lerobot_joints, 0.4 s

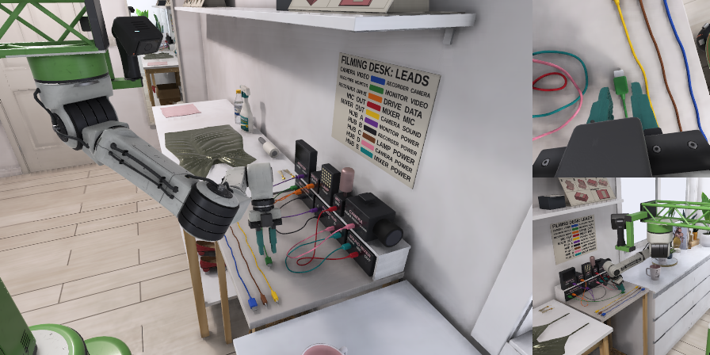R joints 58 74 -118 120 56 -100 169, 729 -109 841, -7 -42 -91, -99 15 0, 27. Torso joints 460. Base. Camera 473 -799 1492, 30 82 -48, 94 -35 -1
{"j1.pos": 57.9, "j2.pos": 73.6, "j3.pos": -118.0, "j4.pos": 120.2, "j5.pos": 56.3, "j6.pos": -100.2, "j7.pos": 169.2, "grip.pos": 29, "t1.pos": 459.5, "forward.pos": 0.0, "left.pos": 0.0, "turn_left.pos": 0.0}

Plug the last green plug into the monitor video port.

{"j1.pos": 58.1, "j2.pos": 72.4, "j3.pos": -119.6, "j4.pos": 118.0, "j5.pos": 54.4, "j6.pos": -98.6, "j7.pos": 168.2, "grip.pos": 29, "t1.pos": 459.5, "forward.pos": 0.1, "left.pos": 0.0, "turn_left.pos": 0.0}
